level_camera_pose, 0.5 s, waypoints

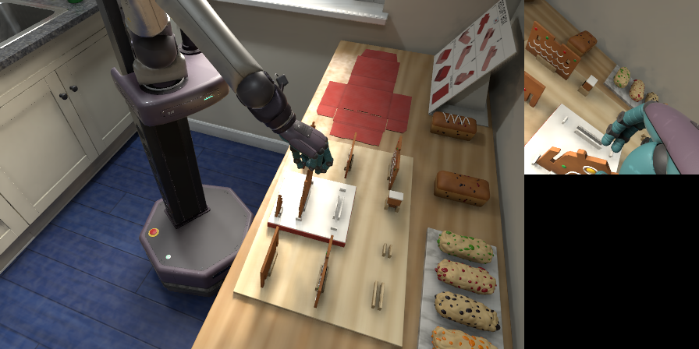R 106 597 567, 6 100 -3, 95 -7 -30, 28, tips 15 25 125, 24 68 125, 7 69 126, -10 40 66, -21 40 59. Base. Camera 1612, -1 74 67, 100 1 0
R527649392506600497595493470028t500500500i500500500m500500500r500500500l500500500 B500500500

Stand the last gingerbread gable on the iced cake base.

R527647400506600501597494522036t500496500i500504500m500504500l500499501
